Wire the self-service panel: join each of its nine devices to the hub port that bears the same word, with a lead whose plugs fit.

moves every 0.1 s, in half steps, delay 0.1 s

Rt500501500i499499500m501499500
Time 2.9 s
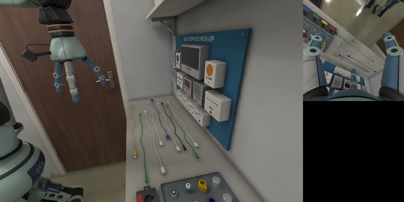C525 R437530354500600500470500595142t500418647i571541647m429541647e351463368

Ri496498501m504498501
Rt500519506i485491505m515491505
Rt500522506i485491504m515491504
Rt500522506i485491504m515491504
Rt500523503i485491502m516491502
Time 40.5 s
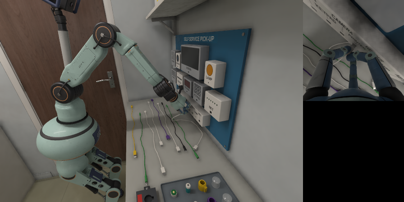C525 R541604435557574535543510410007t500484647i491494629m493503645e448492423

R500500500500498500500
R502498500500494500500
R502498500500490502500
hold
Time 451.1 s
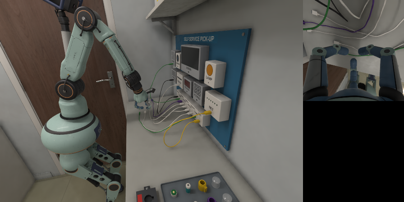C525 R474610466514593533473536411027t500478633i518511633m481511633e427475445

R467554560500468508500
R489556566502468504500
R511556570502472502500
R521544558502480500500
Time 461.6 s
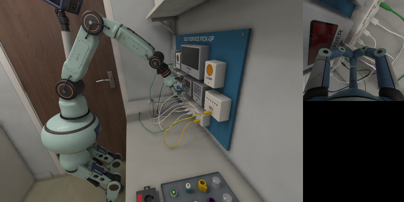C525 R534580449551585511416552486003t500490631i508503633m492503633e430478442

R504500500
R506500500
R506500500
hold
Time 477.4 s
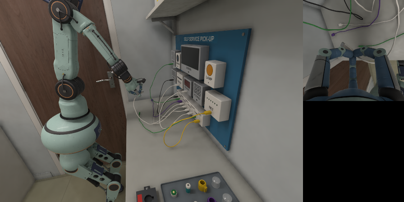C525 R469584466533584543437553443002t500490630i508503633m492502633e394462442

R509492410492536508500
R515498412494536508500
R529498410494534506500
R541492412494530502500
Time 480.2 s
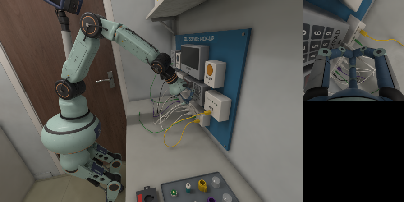C525 R538580415551586508415551486002t500490630i508503633m492502633e435482430

hold
hold
hold
hold
hold
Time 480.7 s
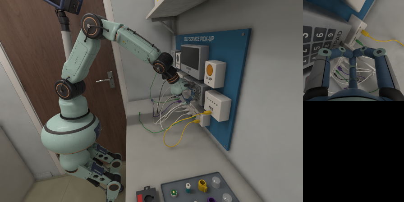C525 R539580415550586509415551485002t500490630i508503633m492502633e435482430

R502500500
R504500500
R504500500
R504500500
R506498500
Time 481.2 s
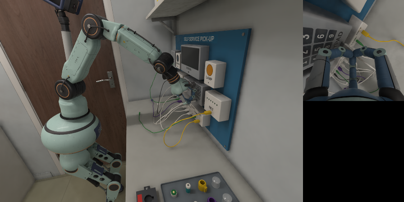C525 R540580415550586510415551485002t500490630i508503633m492502633e436483430

hold
R502500500
hold
hold
R502500502502500498500t500501500i492497495m508497495
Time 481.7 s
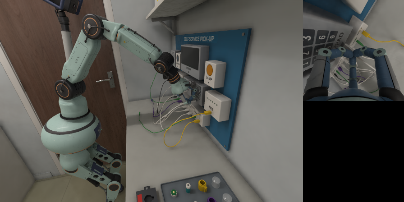C525 R540580415550586510415551485002t500491630i508503633m492503633e436483430

R502500502502500494500t500503498i489496492m511496492
R502498500502500490500t500504498
R504498500502500490500i489495492
R504498502502500488500m512495492
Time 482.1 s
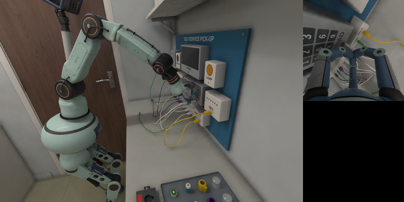C525 R540580415554583511418555486001t500492630i508503633m492503633e435482429

R504498500502500486500i488495492
R506498500502500486500
R506500500502502488500
R506500500500502492500
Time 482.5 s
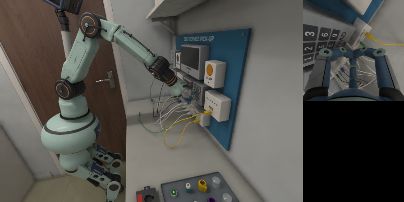C525 R541580416562578512423563487001t500492630i508503633m492503633e434481429

hold
Rt500503498
hold
Rt500504497i486493490m514493490
R508498500t500508494i481490484m519490484
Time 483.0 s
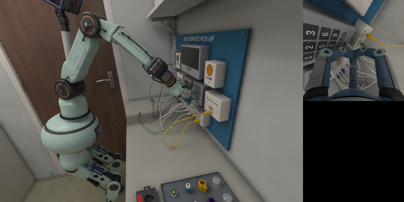C525 R541580415564576511425565487001t500492630i508503633m492503633e434481429

Rt500509494i480490483m520490483
R510498502
R512498502
R514500502i480489482m521489482
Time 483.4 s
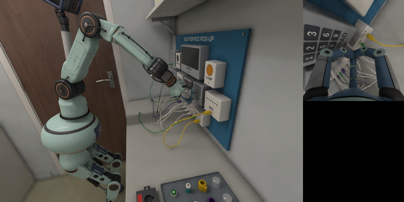C525 R541579415564576511425565487000t500494630i508504634m492504634e434481429

R516500502t500508493
R514500502
R512500502
hold
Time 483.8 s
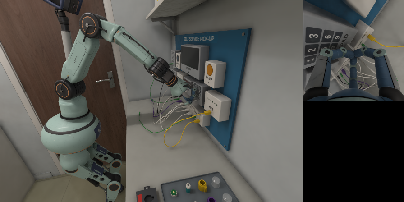C525 R542579416563576511425564487000t500494630i508504634m492504634e435482429

hold
R508500500t500507494i481489484m519490484
R506500500t500506496i482490486m518490486
R502500500t500505496i483491487m517491487
R498500500i484491487
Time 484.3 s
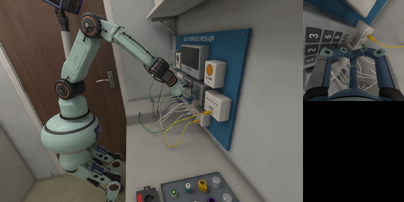C525 R542579416564576511425565487000t500494630i508504634m492504634e434482429

R496500500t500505496i484492488m516492488
R494500498
R494500498i485493488
R494500500
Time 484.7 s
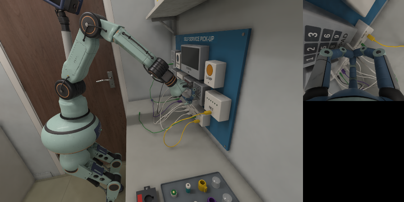C525 R542579415564576511425565487000t500492631i508502634m492502634e434481429

hold
hold
R480484496498498500500i485494488m515494488
R462466494496498498500t500503497i489497491m511497491
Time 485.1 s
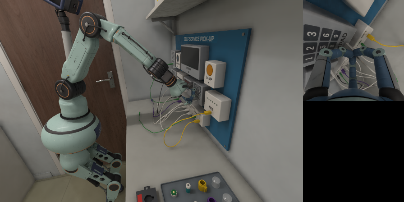C525 R540579415564576511425565487000t500492632i507501634m492501634e432480430

R440450491494498496500t500498500i499502496m502502496
R424446489492498498500t500494501i507505499m494505499
R414462497490494502500i507505500m493505500
R418480507490492504500m495504501
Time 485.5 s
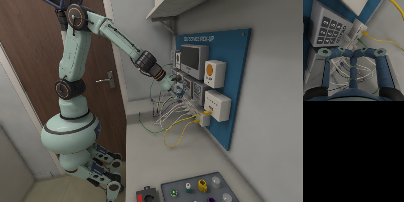C525 R524568413565576508427565481008t500487632i510506632m490505632e418470433

R448494506
R482500502498498502500
hold
hold
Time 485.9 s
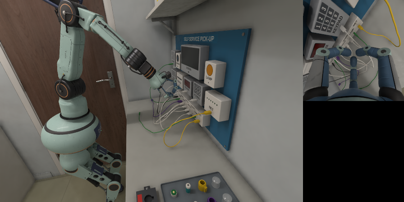C525 R518567414564576508426564478013t500486632i513507632m488507633e413468434

R464514516498492506500t500494500i505503500m494503500
R428528535494486510500t500493500
R416534543492482510500i505503500
R420538547494480512500
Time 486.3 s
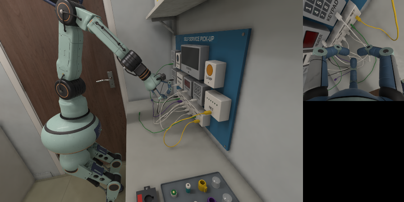C525 R508571419560579510425560471023t500480632i517509632m483510633e409466436

R422542549494478512500
R426538549492476512500
R428536553492472510500
R435532555492470508500
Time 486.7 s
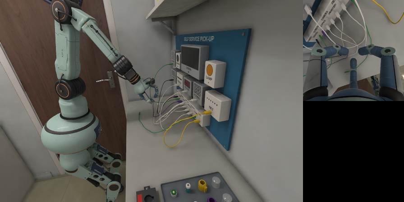C525 R488581431550585515429551452026t500479632i519511632m482510633e401463439

R452526552492468506500
R474520552492466502500
R485526554492464502500
R489534556494464504500
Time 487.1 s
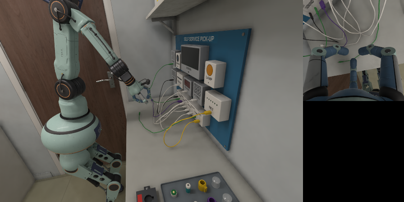C525 R480587443544587521443545432026t500479632i519511632m482510633e401463441

R485542558496466508500
R481548562496466510500
R475552562498466510500
R471556560498466510500
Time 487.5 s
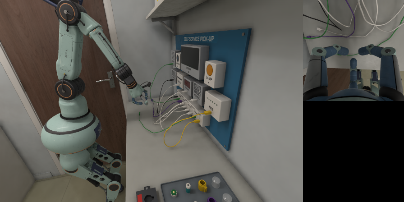C525 R475597456531591528460539417026t500479632i519511632m482510633e410466442

R465558558498466512500
R459560556500468512500
R453562556500468514500
R453564554498466514500
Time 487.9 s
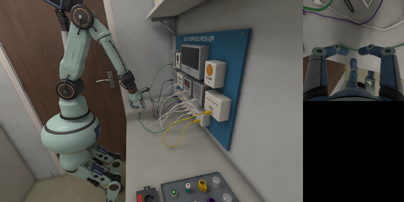C525 R467609468518593532476536410026t500479632i519511632m482510633e419471445

R465564558498466510500
R483562558500468508500
R494554548502476506500
R500540536502484502500
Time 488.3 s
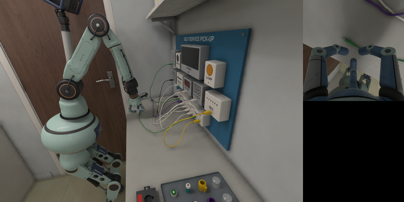C525 R460624481501594533498533406026t500479632i519511632m482510633e434482453

R502522520500492500500
R500506504500498500500
R500500500
hold
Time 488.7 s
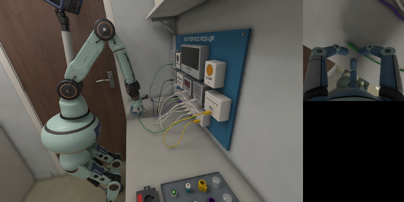C525 R460627484500594533501533406026t500479632i519511632m482510633e437485455

Rt500498500i501501500m498501500
R504510502
R506520504500498500500
R504520504
R500516502
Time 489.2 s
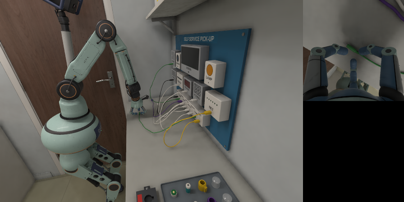C525 R461630484499594533502533406030t500477632i520511632m480511633e440487456

R500510502
R500508500
hold
hold
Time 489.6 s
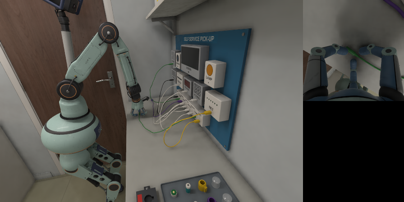C525 R461632484499594533502533406030t500477632i520511632m480511632e441489457

hold
R500502500t500506500i496498500m504498500
R500504500
R500504500i496498500m504498500
R500506498t500503500i496498500m504498500
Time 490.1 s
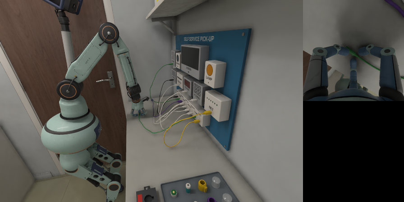C525 R461632484499594533502533406022t500481632i517510632m483509632e441489457

R500508496t500502501i496498500m504498500
Ri496497500m504498500
R500508498t500502502i496498500m504498500
Ri496498500m504498500
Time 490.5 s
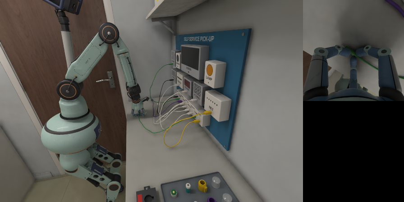C525 R461632484500594534502534406014t500483630i512507632m488507632e441489457

Rt500497502i496498500m504498500
Ri500499500m504498500
Ri501500500m504498500
Rt500499502i498499499m501499499
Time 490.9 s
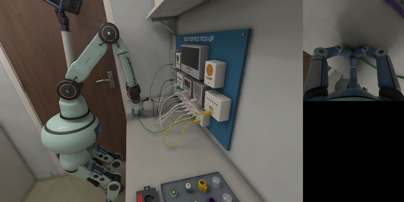C525 R461633484500594534502534406009t500483630i510505632m492504633e441489456

Rt500501502i495498498m503499498
hold
Rm503499498
hold
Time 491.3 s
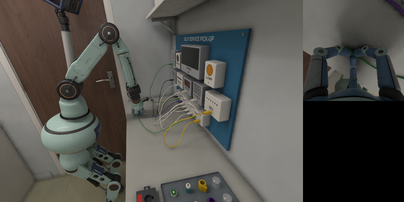C525 R461633484500594534502534406008t500483629i510505632m492504632e441489457

R500506502500500500500
R500504500504500500500
R500500500508500502500
R500498498512500502500
R500496498516500500500
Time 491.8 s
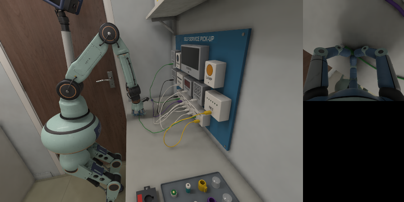C525 R461632484499593538502538407008t500484631i509505633m492504633e442490455

R500492498522500500500t500501500m504498497
R500490496526500500500t500502500i495498498
R500486496526500500500
R500482496524500500500m505499497
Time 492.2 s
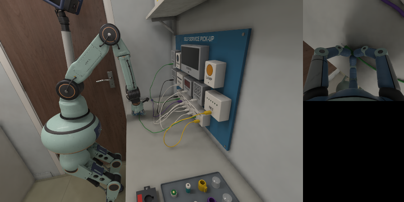C525 R461630484499585553502553415007t500485631i509504633m491503632e445492449

R500484498516500500500i496499498m505499498
R500486500508500500500
R500492500
hold
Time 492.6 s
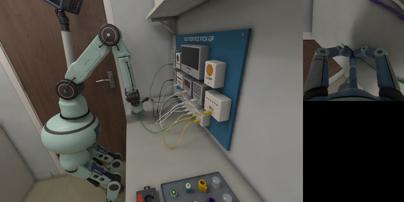C525 R461627484499579561502561421006t500485631i509503633m491503633e445491446

Ri495499497
hold
R500498498
R500484486500506502500t500501500m505499497
R498466472500514504500
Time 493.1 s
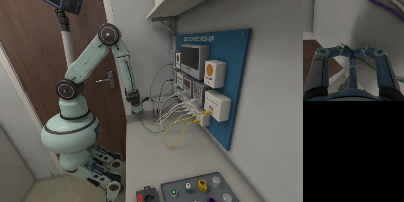C525 R461626483499579561501561421006t500485631i509503633m491503633e445491446

R498448454500524506500
R499438442500530508500m506499497
R509436434500532508500i494499497
R521438430498532506500t500501500i494498497m506498497
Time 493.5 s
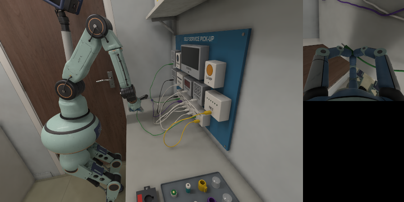C525 R461614472507579560483561422006t500486631i509503633m492503633e436482440

R529444428496532502500i493498496m507498496
R529446426496532500500t500502500
R525448422498532502500
R521450420498532502500i492498496
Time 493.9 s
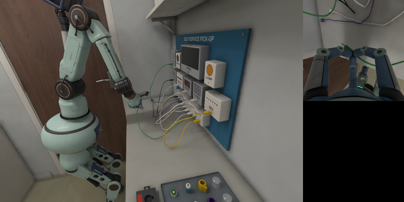C525 R469600453522581555461559429004t500487631i509503634m492503633e420471434

R517452418496532502500m508498496
R511454422496532504500
R505456422498534506500m508497495
R501462424498534508500t500501500i492497495
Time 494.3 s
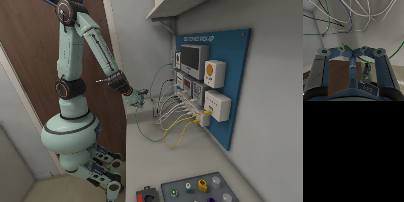C525 R472589435532582547443556440004t500488631i509503634m492503634e409467433

R499472432500532512500
R499478436500532514500
R513474432500530512500m509498495
R529466426498528510500
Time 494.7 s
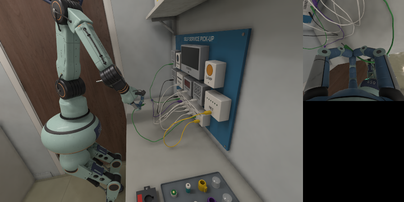C525 R473583420535585539425551457003t500488631i509502634m492502634e406465432

R539460428496526506500
R545452430494524504500t500501500i491498495
R545446432492522500500
R543444434492522498500
